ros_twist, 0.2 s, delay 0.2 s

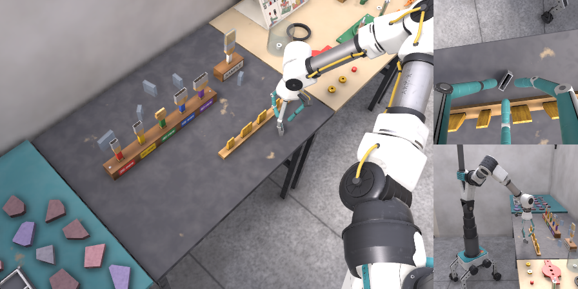R 155 -669 71, 0 1 -100, 98 21 0, 35, tips 0 -24 199, 21 12 199, -21 12 199. Base. Camera 307 160 1188, 5 -53 -84, -100 -10 0

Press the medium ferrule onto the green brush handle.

twist: {linear: {x: 0.006, y: 0.000, z: -0.041}, angular: {x: 0.00, y: 0.00, z: 0.00}}
gripper: {position: 0.035}
thumb: {thumb_x: 0.000, thumb_y: 0.000, thumb_z: 0.000}
index: {index_x: 0.000, index_y: 0.000, index_z: 0.000}
middle: {middle_x: 0.000, middle_y: 0.000, middle_z: 0.000}
cmd_vel: {linear: {x: 0.000, y: 0.000}, angular: {z: 0.00}}
